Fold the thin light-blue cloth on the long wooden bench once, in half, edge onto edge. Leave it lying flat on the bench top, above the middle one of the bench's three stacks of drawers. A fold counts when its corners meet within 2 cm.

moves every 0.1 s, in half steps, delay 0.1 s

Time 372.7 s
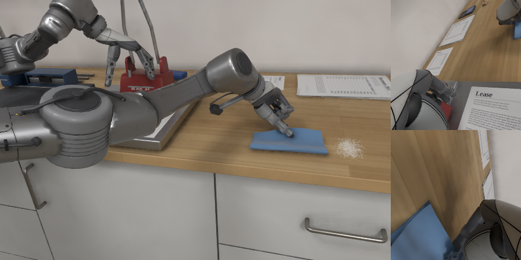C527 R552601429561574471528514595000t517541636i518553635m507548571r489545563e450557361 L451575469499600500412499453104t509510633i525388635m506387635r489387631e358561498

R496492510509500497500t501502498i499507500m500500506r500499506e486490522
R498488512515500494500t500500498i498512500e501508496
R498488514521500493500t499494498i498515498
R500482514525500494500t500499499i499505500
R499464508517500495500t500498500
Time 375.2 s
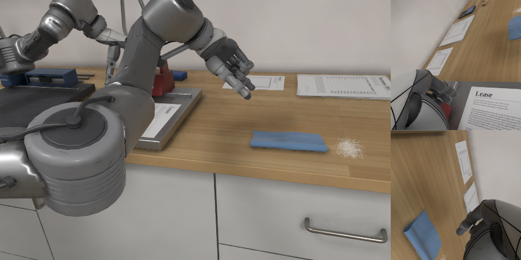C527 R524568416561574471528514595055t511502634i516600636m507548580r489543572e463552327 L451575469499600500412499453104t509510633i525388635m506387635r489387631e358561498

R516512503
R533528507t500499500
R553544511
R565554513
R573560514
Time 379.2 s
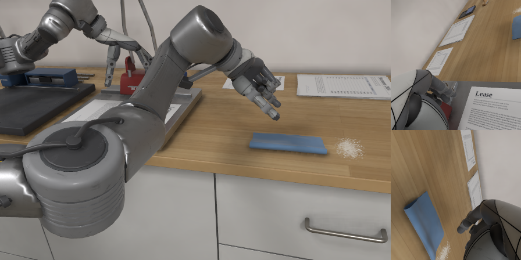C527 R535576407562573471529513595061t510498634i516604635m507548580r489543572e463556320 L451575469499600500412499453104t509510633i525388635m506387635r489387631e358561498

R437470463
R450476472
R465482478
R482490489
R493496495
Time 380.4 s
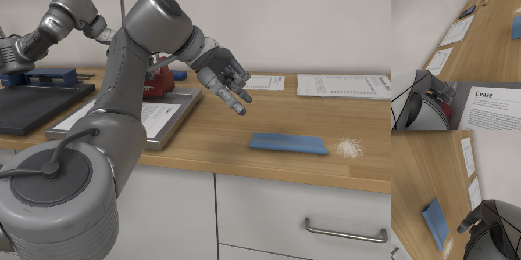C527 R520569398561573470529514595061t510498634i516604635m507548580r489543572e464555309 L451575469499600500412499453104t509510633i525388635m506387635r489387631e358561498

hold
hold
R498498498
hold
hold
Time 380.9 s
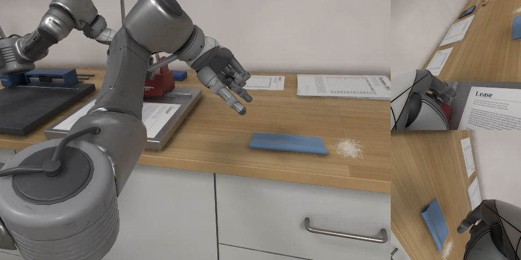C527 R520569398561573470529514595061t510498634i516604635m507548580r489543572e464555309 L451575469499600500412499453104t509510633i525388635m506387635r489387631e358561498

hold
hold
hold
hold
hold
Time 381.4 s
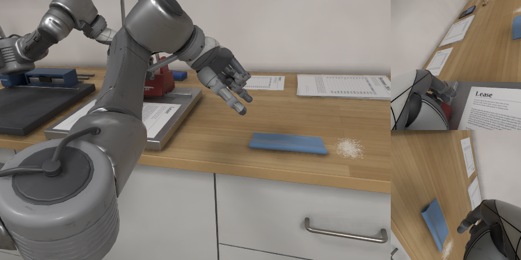C527 R520569398561573470529514595061t510498634i516604635m507548580r489543572e464555309 L451575469499600500412499453104t509510633i525388635m506387635r489387631e358561498

done
